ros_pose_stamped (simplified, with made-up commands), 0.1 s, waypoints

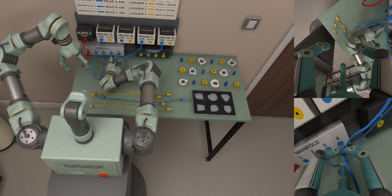R 668 -44 934, 97 -14 -21, -25 -56 -79, 8, tips 0 -11 146, 10 5 146, -12 7 146. L 418 106 1168, 0 -17 -99, 100 -1 0, 74, tips 0 45 147, 39 -22 147, -39 -22 147. Base. Camera -302 -198 2035, 53 -3 -85, 2 -100 5
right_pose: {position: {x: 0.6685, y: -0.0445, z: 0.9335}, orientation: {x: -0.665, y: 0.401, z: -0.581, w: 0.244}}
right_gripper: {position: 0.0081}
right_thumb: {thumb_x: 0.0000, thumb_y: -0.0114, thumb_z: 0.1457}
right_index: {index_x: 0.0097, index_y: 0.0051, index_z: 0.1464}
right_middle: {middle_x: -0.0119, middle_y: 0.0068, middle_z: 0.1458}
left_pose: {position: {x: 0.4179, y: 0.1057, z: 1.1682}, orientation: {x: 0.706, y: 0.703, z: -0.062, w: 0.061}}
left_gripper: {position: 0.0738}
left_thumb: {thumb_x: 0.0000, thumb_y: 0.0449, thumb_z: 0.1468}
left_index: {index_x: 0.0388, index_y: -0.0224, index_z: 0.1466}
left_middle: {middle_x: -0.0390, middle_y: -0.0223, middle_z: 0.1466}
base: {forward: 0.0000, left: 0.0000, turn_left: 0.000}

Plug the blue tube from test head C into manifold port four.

right_pose: {position: {x: 0.6785, y: -0.0442, z: 0.9335}, orientation: {x: -0.665, y: 0.400, z: -0.581, w: 0.244}}
right_gripper: {position: 0.0152}
right_thumb: {thumb_x: 0.0000, thumb_y: 0.0106, thumb_z: 0.1317}
right_index: {index_x: -0.0183, index_y: -0.0109, index_z: 0.1234}
right_middle: {middle_x: 0.0151, middle_y: -0.0092, middle_z: 0.1248}
left_pose: {position: {x: 0.4177, y: 0.1059, z: 1.1678}, orientation: {x: 0.702, y: 0.706, z: -0.063, w: 0.063}}
left_gripper: {position: 0.0743}
left_thumb: {thumb_x: 0.0000, thumb_y: 0.0461, thumb_z: 0.1463}
left_index: {index_x: 0.0397, index_y: -0.0231, index_z: 0.1466}
left_middle: {middle_x: -0.0405, middle_y: -0.0231, middle_z: 0.1469}
base: {forward: 0.0001, left: 0.0000, turn_left: 0.000}
